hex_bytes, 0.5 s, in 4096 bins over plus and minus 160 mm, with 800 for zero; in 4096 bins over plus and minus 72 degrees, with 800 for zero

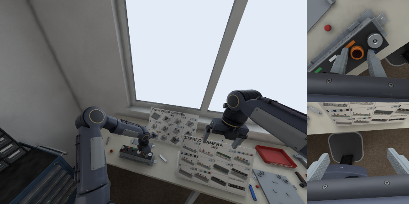R 292 402 279, 0 100 0, 97 0 -24, 110. L -64 740 425, 0 100 0, 50 0 -87, 35. Base. Camera 830, 0 55 83, 100 0 0

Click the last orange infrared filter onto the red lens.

8048008018008008000006C871F660800800800AD6800800800
